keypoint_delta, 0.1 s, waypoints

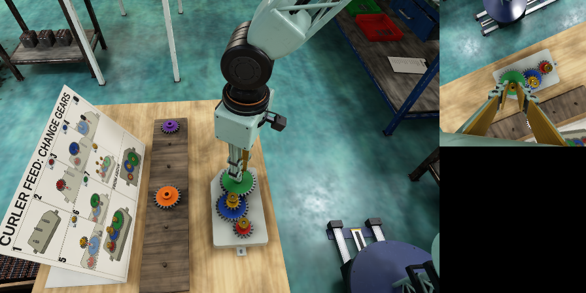R 47 606 405, -1 100 0, -47 0 -88, 25. Base. Camera 719, 0 78 62, 100 1 0

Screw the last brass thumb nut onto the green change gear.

R499509500499499492506499508 B500501500
